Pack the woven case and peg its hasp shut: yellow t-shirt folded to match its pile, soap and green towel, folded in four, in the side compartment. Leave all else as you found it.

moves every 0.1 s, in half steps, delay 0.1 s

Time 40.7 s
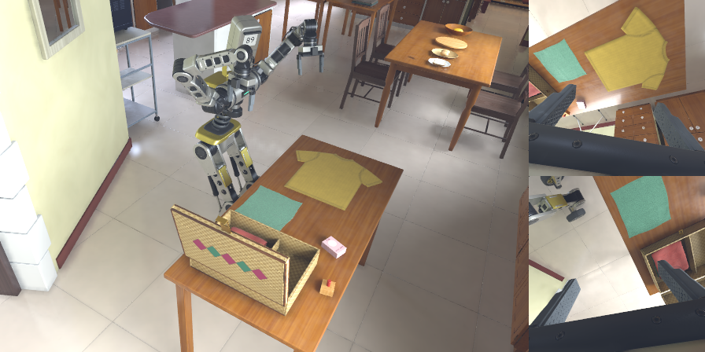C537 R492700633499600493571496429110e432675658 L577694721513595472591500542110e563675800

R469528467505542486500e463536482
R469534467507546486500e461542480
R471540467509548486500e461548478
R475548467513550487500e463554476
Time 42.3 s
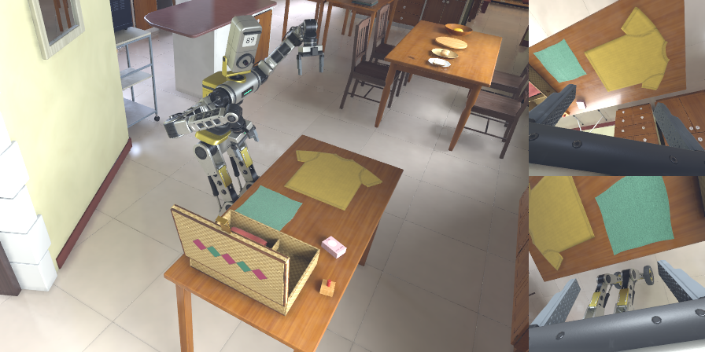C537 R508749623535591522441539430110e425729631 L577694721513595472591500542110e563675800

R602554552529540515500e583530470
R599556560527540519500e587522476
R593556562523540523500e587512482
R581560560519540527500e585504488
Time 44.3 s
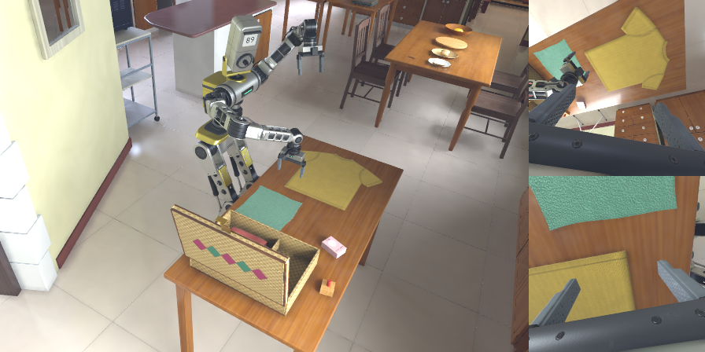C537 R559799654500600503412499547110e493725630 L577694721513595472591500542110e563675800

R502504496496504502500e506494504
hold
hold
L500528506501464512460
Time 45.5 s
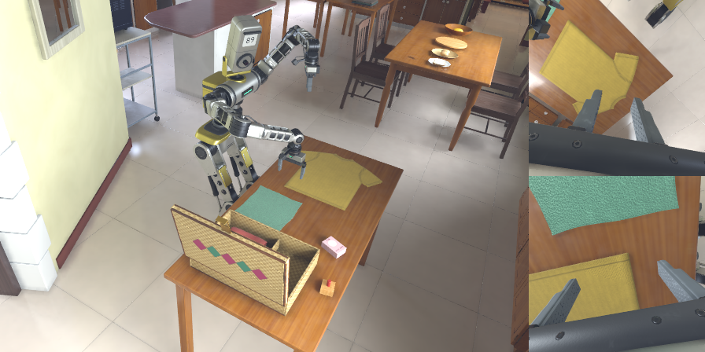C537 R559799654500600500413500550110e494723631 L578720727504600492495508600042e562675801

L503566512512414511500e517514489
L502564508508412506500e516514495
L502560504502412502500e518516501
L502556502500412500500e512512503
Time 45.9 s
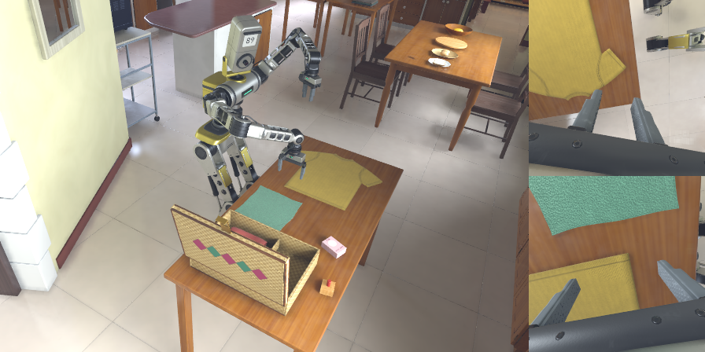C537 R559800654500600500413500550110e494724631 L579734729500600500435500576042e565677800

L502556502500412500500e514514503
L500556504500412498500e516516503
L500556504500412498500e516516503
L500556504500412500500e518520501
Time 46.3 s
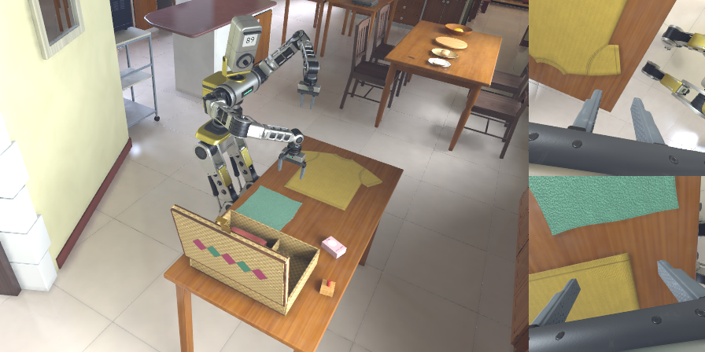C537 R559800654500600500413500550110e494723631 L579746730500600500402500520042e569680800

L502558502498410500500e518520499
L502558502498410500500e520522499
L502556502500412500500e524528497
L502556502500412500500e522528495
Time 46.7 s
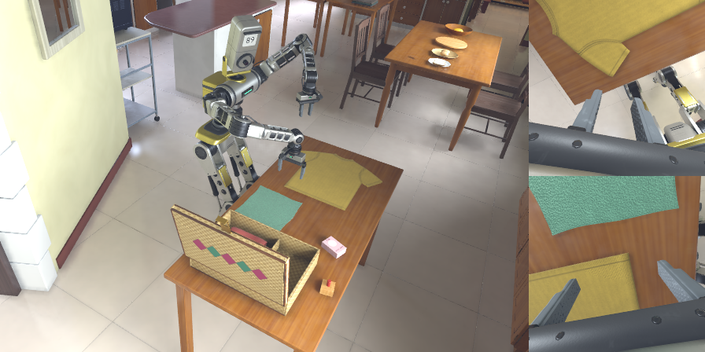C537 R559799654500600500413500550110e494723631 L579759730500600500411500454042e573685800

L500556500500412500500e518526493
L500556502500412500500e520528493
L500556504500412500500e524536497
L502556502500410500500e522534495
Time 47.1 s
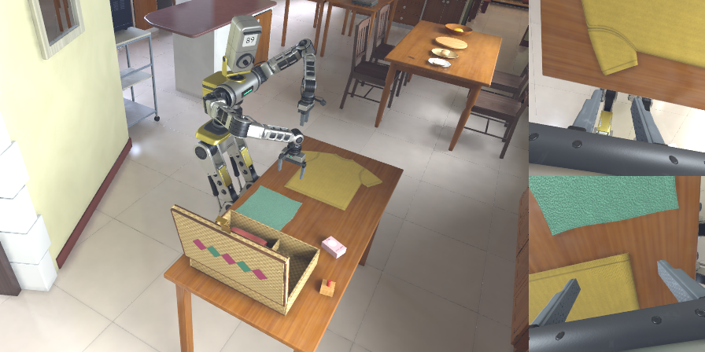C537 R559799654500600500413500550110e494723631 L579771730500600500458500409042e577691798

L500558500500410500500e520536493
L500558500500412498500e518536493
L502556504500412498500e518538495
L504556504500412500500e516534493
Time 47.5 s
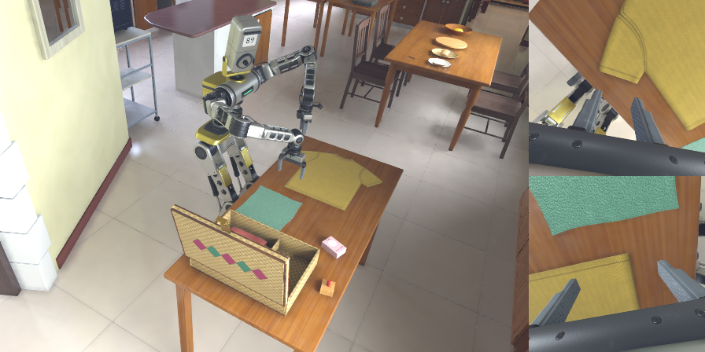C537 R559800654500600500413500550110e494724631 L579782730500600500515500401042e582699797

L502556502500412500500e516538493
L502558500500412500500
L502554502500416500500
L502532502500448500500
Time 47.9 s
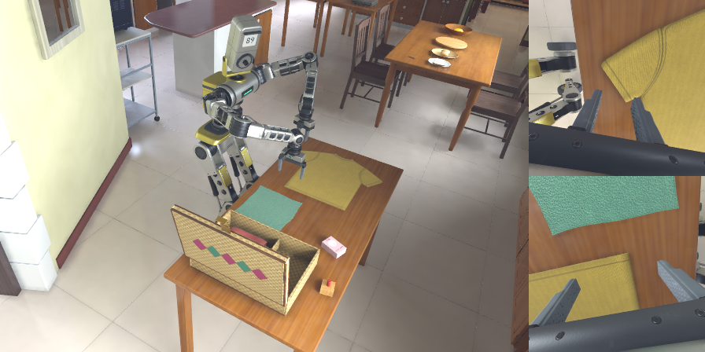C537 R559800654500600500413500550110e494724631 L580795731500600500573500431042e585707795

L500510500
hold
L500500500500500500500
R500504500500500500460 L500504502500500500494
R502524506500502498460 L498528504498500498500
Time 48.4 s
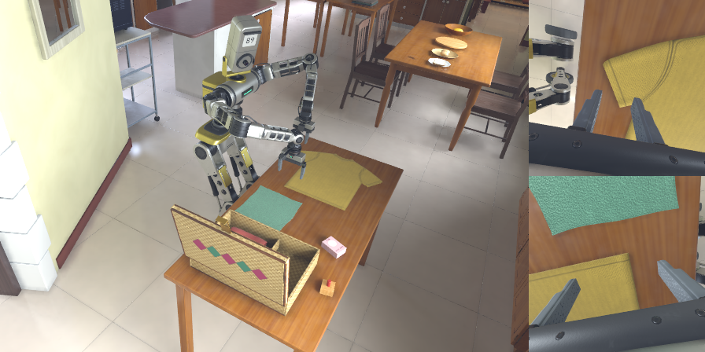C537 R559800654500600500413500550110e494724631 L580799731500600500587500450042e586708793

R505548512498502498460 L498554506e514546503
R505562514500500500462 L498566506e518568507
R507562514 L500562506e514564507
R504546508500500500500 L498548504e508546502
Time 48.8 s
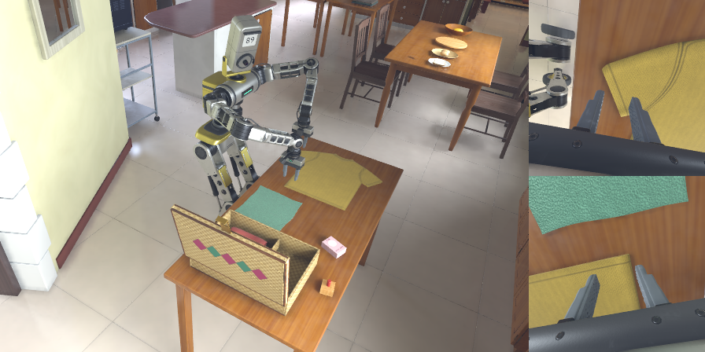C537 R560808656500600500414500550037e497728632 L580809732500600500587500450036e588717794

R502530502 L500532502e504530500
R500524500 L500526500e502526498
R500524500 L502524498e502526498
R498516500 L500516498
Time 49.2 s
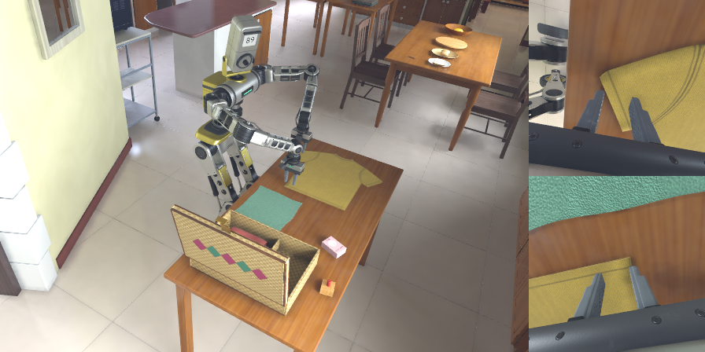C537 R561816657500600500414500550036e499732634 L580817733501600500587499450036e590725794

R500504500
hold
hold
R502508502 L502506500
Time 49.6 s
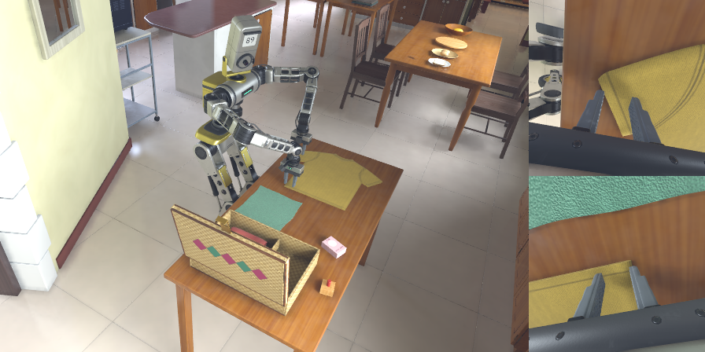C537 R561818657500600500414500550036e499733634 L580819733501600500587499450036e590727794

R502516504 L504510500
R502514502 L504508500
hold
R500500500
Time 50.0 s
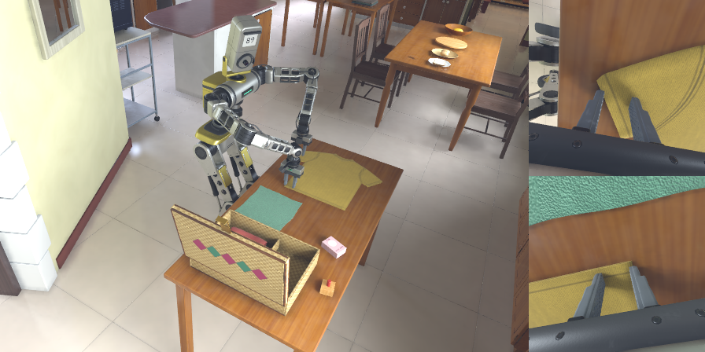C537 R561821657500600500414500550036e500734634 L580821733501600500586499450036e590728793

hold
L500502500
R500502500 L500504500
R500506500 L500504500
hold
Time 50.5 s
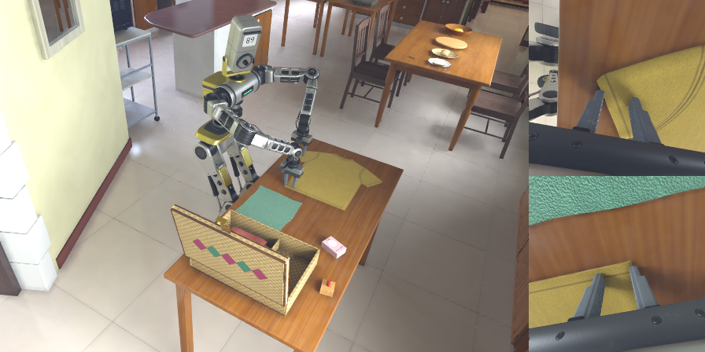C537 R561821657500600500414500550036e500734634 L580821733501600499587499450036e590728793

hold
R500504500 L500506500
R500506500 Le500512504
Re504504502 L500506502
R500506500 Le500510502
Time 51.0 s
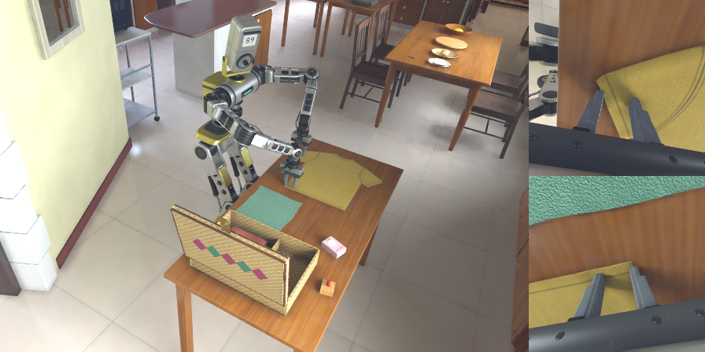C537 R561821657501600500414501550036e500735634 L580821733501600500586499450036e590729793

L500508500
hold
R500506500500500500497 L500506500500500500497
hold
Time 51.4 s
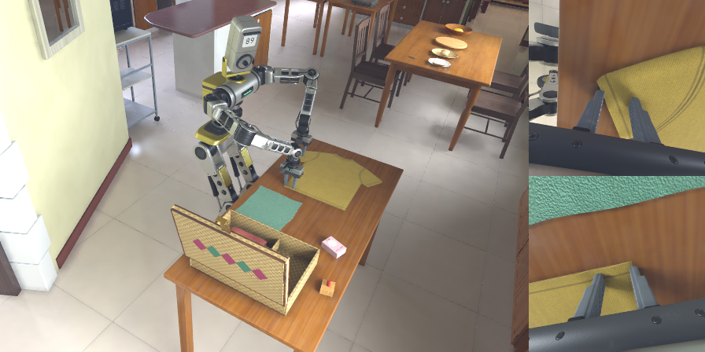C537 R561821657501600499414501550036e500735634 L580821733501600500587499450036e590730794

R498506500502500502497
L500506500500500500497
R498506500500500502497
L500506500500500500497
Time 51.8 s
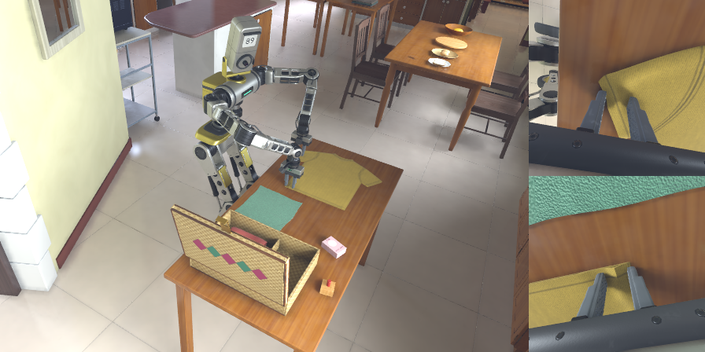C537 R561821657501600500414501550030e500735634 L580821733501600500587499450031e590730794

R498506500500500500497
L500506500500500500497
R498506500500500502497
L502506500500500500497
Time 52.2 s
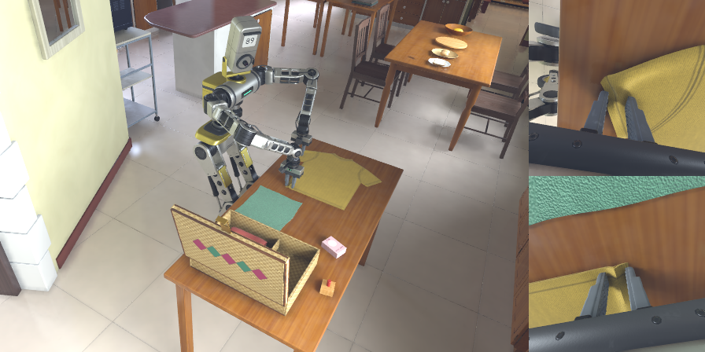C537 R561821657501600499414501551025e500735634 L580821733501600500587499450025e590730794

R498506500502500502497
L500506500500500500497
R498506500500500500497
L500506502500500500497
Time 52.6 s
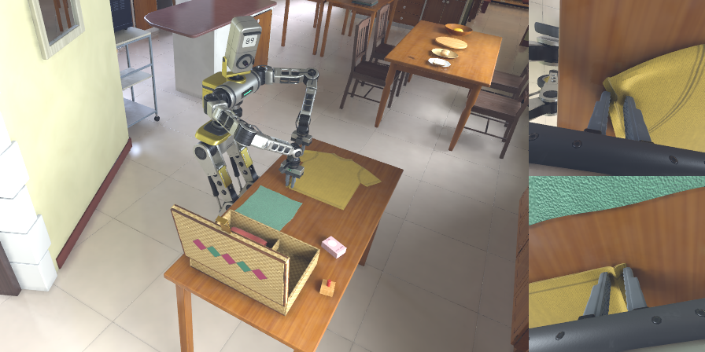C537 R561821657501600500414501551020e500735634 L580821733500600500587499450020e590730794

R498506500500500502497
L502506500500500500497
R498506502502500502497
L500506502500500500497
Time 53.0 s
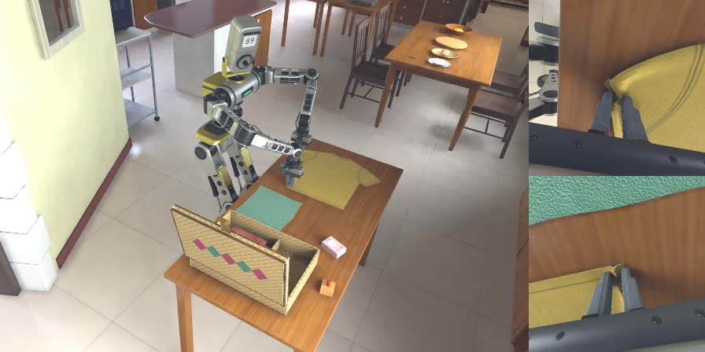C537 R561821657501600499414501551015e500735634 L580821733500600499587499450015e590730794

R498506500500500500497
L500506502500500500497
R498506500500500502497
L502506500502500500497
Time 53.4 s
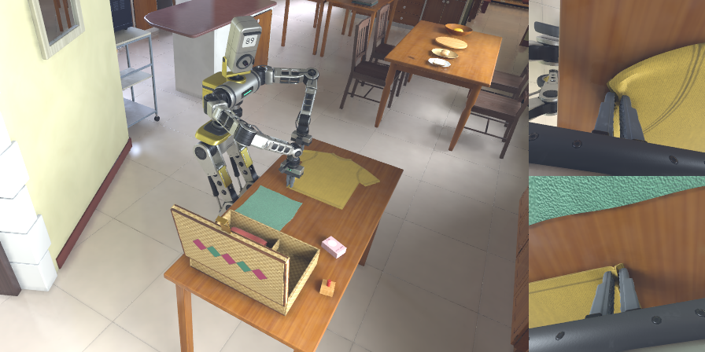C537 R561821657501600499414501551009e500735634 L580821733501600499587499450009e590730794

hold
L500506500500500500500
hold
hold
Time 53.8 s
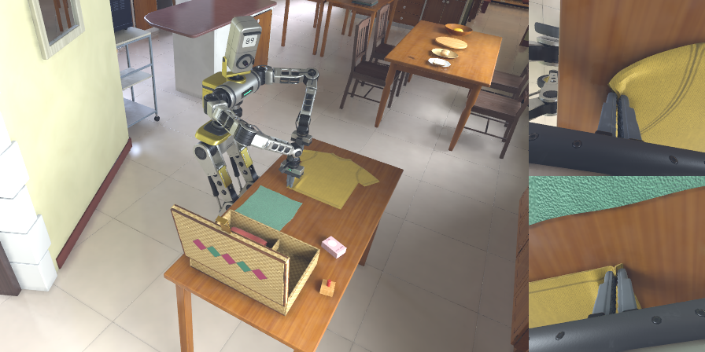C537 R561821657500600499414501551005e501735635 L580821733501600500587499450004e590730794

hold
hold
R498496500502500500497 L500498502500500500497
R498486500 L498490502
R492484504 L492488506
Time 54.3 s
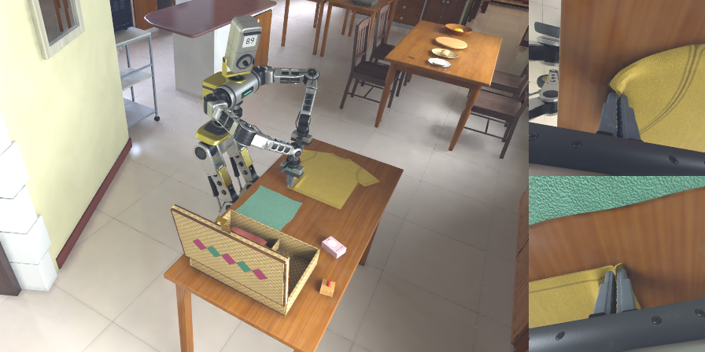C537 R561821657500600500414500551004e500735634 L580821733501600500587499450003e590729794

R481490511 L481492511
R473494515 L473494515
R467496517e486484491 L465494519e499506516
R463496520 L461494522e499518524
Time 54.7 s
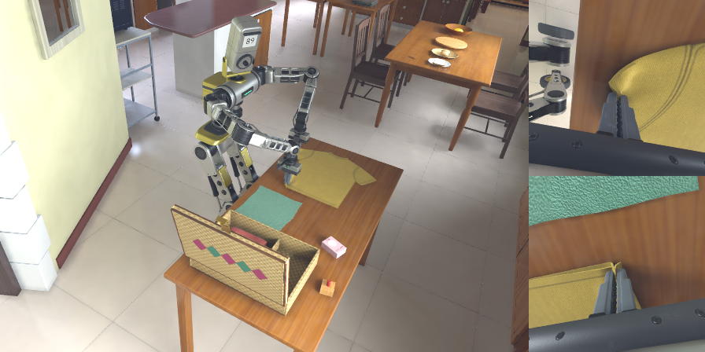C537 R557818660501600500414501551004e498733633 L576819735501600499587499450003e590728796

R459496524e492490496 L459498524500502502500e496542536
R457498524e482496489 L457500524e490582554
R457498524 L457500524e480606557
R457500524 L459500524e470606549
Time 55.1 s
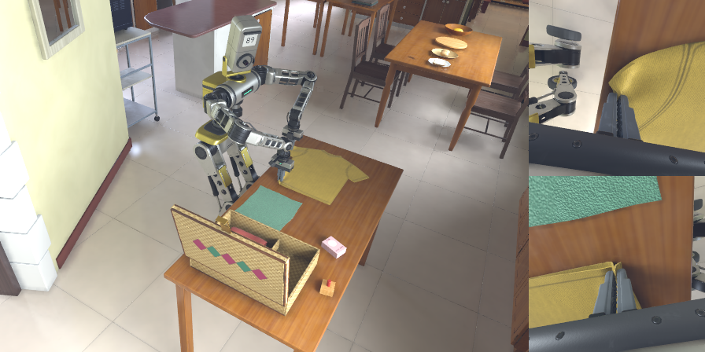C537 R548818665501600500414501551004e494730631 L566818741500600499586500450003e589738804

R457502524 L461502524e466592541
R461502522 L463502522e465578529
R465500521 L465502519e467564521
R471500517 L471502515e473548513
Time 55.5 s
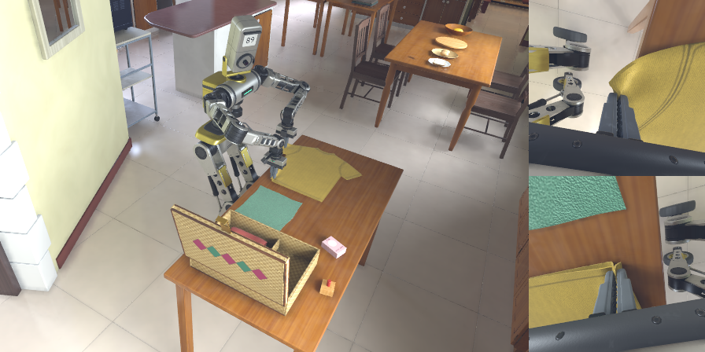C537 R540818670501600500414501551004e490730629 L559818745500600499586500450003e582758814

R477502513 L478502511e480534509
R488502505 L488502505e488520503
hold
L500500500
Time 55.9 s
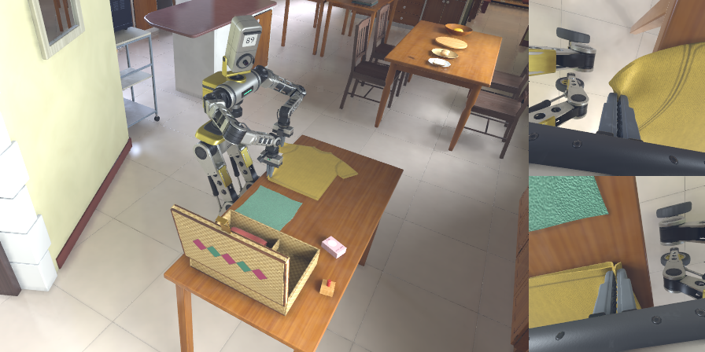C537 R535818672501600500414500551004e489730628 L554819748500600499586500450003e577766816

R500500500
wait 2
R500494500502500504500 L502482498502498502500
R502490500504500506500 L504462498504498504500
R504488498504498506500 L508456494504500506500
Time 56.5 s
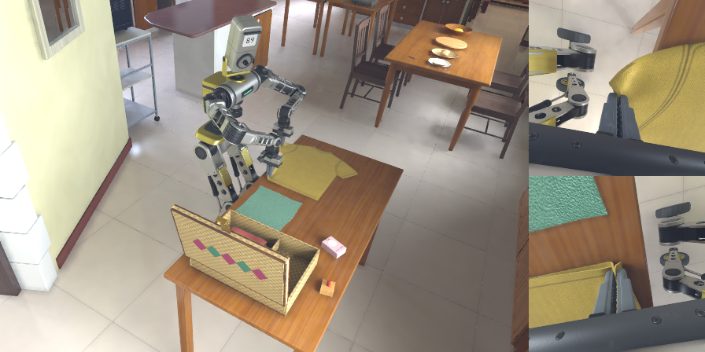C537 R535818672499600501414499551004e489730628 L554817748499600500587500450003e578766816

R504490498504498508500 L512458491504502508500
R506490496504500508500 L519460489506500508500
R508490494504500506500 L525460487506500508500
R508490494504500506500 L531462483504500508500
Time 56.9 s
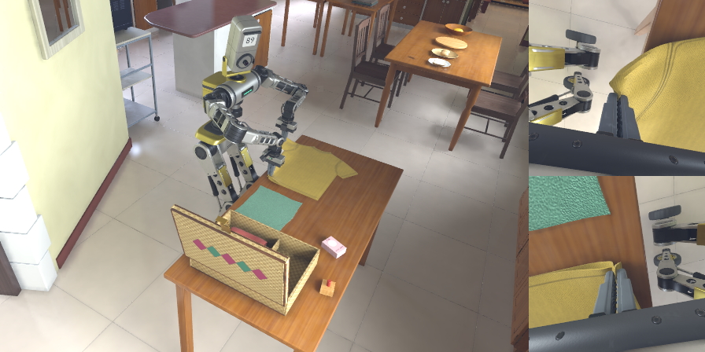C537 R536815672494600503414493550004e489729629 L557808746494600503587507450003e581762813

R510492494504500508500 L537466482504500506500
R510494494504500508500 L541472480504500506500
R510494494504500508500 L543474478504500506500e515470477
R512494493504500508500 L545480474504500508500e517464473
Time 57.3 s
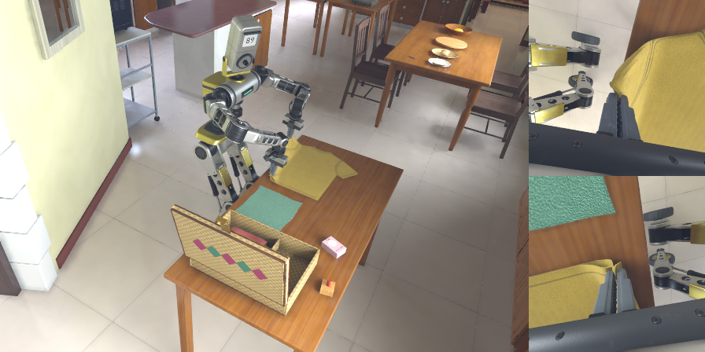C537 R538813670489599506414487550004e491728629 L565800742489599506586513451003e583759808

R514494493504500506500 L547484472504500508500e515470473
R514496493506500506500 L547490472504500506500e513472469
R512496493506500506500 L549494470504500506500e511474466
R512498493504500508500 L551498470504500506500e508484464
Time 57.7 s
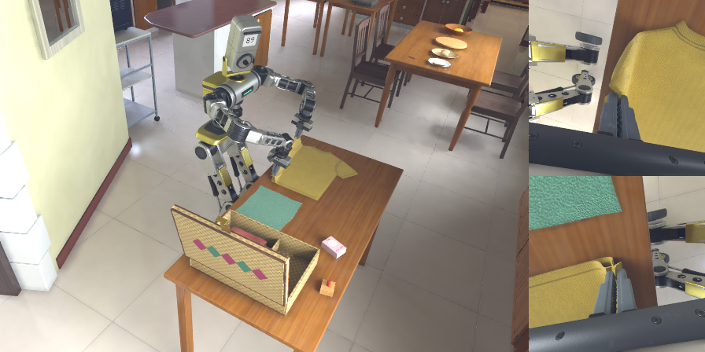C537 R541812669483598510415481549004e493729630 L575796736483598509585519451003e587752802

R514500491504500508500 L553502472504500506500e508480462
R514502491504500506500 L551506472504500506500e508476460
R512504491504500506500 L549510472504500506500e504486458
R514504493504500508500 L545516474504500506500
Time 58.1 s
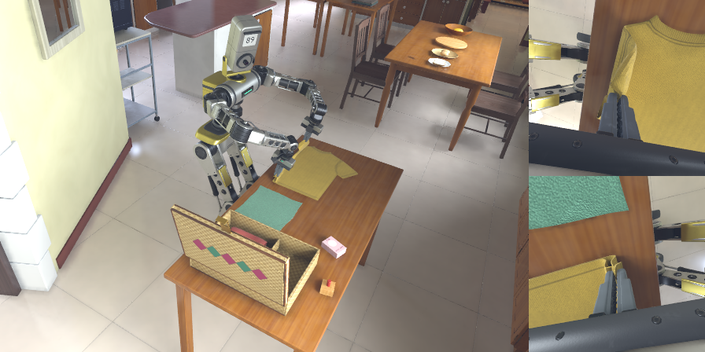C537 R544812667478597513416475548004e496730632 L586797729478597513584526452003e588747794

R514504493504500508500 L545524474504500506500
R510506494504500506500 L541528476504500506500
R508508494504500506500 L537530480504500506500
R508508494504500508500 L531532483504500506500
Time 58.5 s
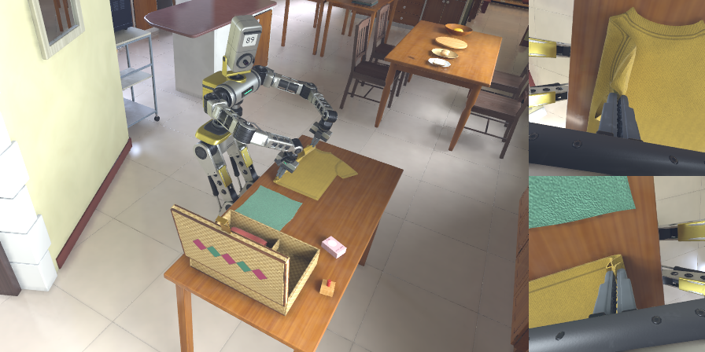C537 R547813665473595516418469548004e499732634 L596801724472595516582532453003e588747783

R508508496504500508500 L529536485504500506500
R506510496504500506500 L523540487504500506500
R504510498504500506500 L517542489504500506500
R502510498504500508500 L512542495504500506500
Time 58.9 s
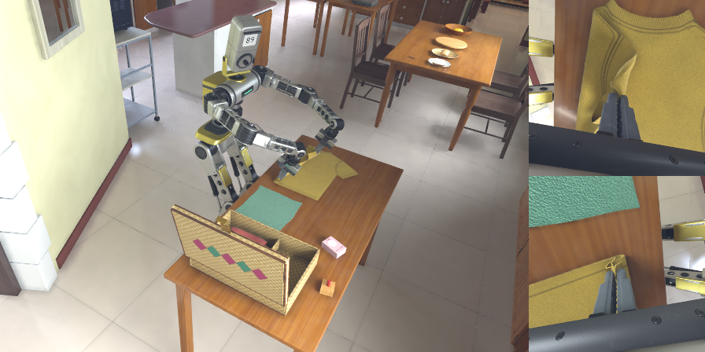C537 R548815664468593518420463547004e503735636 L602809720467593518580538454003e585750772

R502510498504500506500 L508542498504500504500
R502506500504500504500 L504528500502500502500
hold
hold
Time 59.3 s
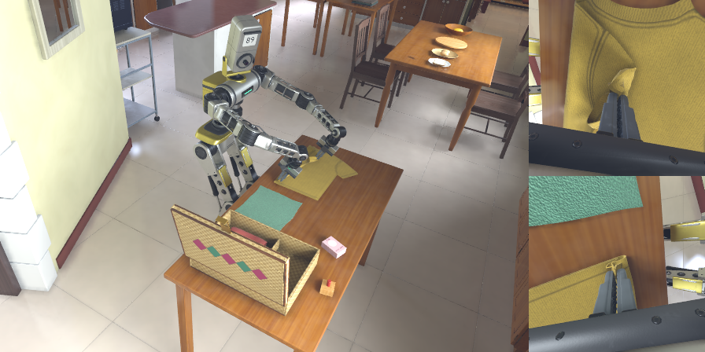C537 R549817664464591521421458545004e505737638 L604817719464591521579542455003e581752764

hold
hold
R502500498500500500532 L502498498500500500533
R504498496 L504496496
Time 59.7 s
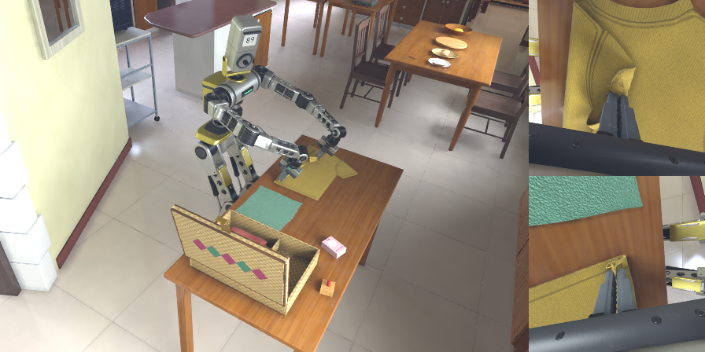C537 R549817664464591521421458545005e505737638 L604817719464591520579542455004e581752765

R506496496 L504494494
R506496496 L506496496
R506496498 L506496496
R504496498 L504496496
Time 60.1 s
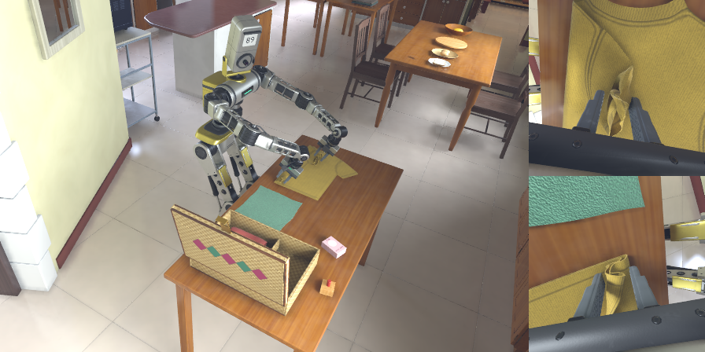C537 R550816663464591521421458545036e505737638 L605816719464591521579542455036e580752762

L502498498
hold
hold
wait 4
R504500498492500490500 L506502496494500490500
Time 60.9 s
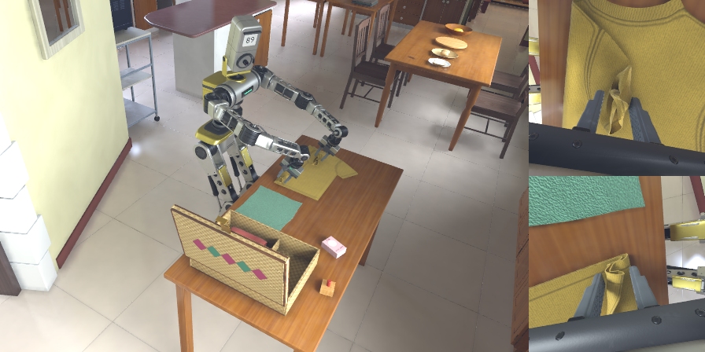C537 R551815663464591521421458545036e506737638 L606816718464591521579542455036e580751761

R508502496487500477500 L510502494487500477500
R510500494485500473500 L510502494485500473500
R508502494485500473500 L508500492485500473500
R510502494485500473500 L508500492485500473500
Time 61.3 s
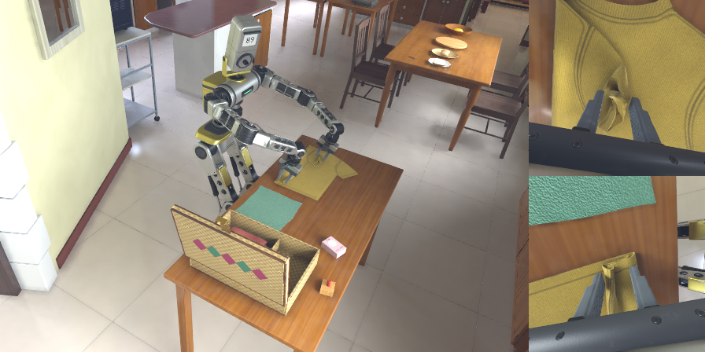C537 R552816662478597512416475549036e502734636 L607816717479597512584525452036e584751771

R510500494485500473500 L510502492485500475500
R514500493489500479500 L516502491489500481500
R519502489493500486500 L521500487493500488500
R521502489494500490500 L523498485492500490500
